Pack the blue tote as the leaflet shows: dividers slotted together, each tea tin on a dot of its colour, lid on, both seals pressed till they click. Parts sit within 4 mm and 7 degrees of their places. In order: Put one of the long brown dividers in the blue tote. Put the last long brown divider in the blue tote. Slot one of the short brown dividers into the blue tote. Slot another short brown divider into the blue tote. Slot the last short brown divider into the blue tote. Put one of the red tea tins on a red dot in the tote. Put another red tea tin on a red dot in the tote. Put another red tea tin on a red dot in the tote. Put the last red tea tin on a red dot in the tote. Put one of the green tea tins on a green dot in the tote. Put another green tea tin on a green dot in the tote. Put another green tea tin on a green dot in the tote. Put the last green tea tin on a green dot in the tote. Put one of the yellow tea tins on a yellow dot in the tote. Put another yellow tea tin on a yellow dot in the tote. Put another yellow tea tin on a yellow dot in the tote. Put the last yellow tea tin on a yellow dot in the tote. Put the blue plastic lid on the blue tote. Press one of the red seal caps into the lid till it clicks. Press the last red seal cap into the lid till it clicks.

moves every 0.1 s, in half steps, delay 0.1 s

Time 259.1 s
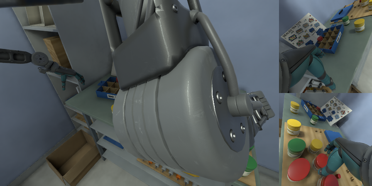C536 R562613340500600500474500597067t515507625i524590626m506588625r490541565e506523274 L389604421500600500413500450096t515512623i521394624m504394625r487393622e310515355

R500514500t500505500i500499500m500497500r500500499
R500508500t500497500i500499500m500501500r500500501
hold
hold
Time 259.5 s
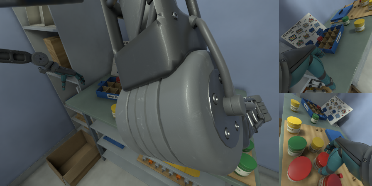C536 R562615340500600500474500597066t515507625i523588626m506587625r490540566e506524275 L389604421500600500413500450096t515512623i521394624m504394625r487393622e310515355

Rt500504500i500497500m500495500
Rt500504500m500495500
Rt500504500i500497500m500495500
Rt500504500i500497500m500495500
Rt500504500i500497500m500495500
